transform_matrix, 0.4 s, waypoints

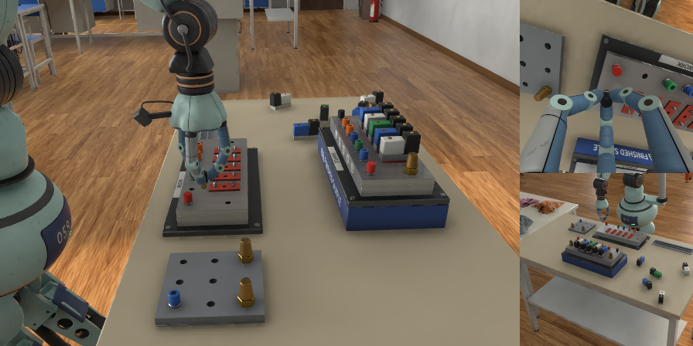R 340 -67 931, 0 -1 -100, 29 96 -1, 10, tips 0 -13 146, 11 7 146, -11 6 146. Base. Camera 381 -812 1294, 7 89 -44, 100 -9 -2
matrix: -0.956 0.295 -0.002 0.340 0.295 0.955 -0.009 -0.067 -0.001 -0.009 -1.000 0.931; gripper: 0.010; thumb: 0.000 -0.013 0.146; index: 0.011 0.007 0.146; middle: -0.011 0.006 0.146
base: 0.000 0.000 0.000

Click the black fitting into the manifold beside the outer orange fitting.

matrix: -0.902 0.431 0.000 0.334 0.431 0.902 -0.001 0.081 0.000 -0.001 -1.000 0.930; gripper: 0.000; thumb: 0.000 0.000 0.140; index: -0.006 -0.004 0.135; middle: 0.005 -0.003 0.136
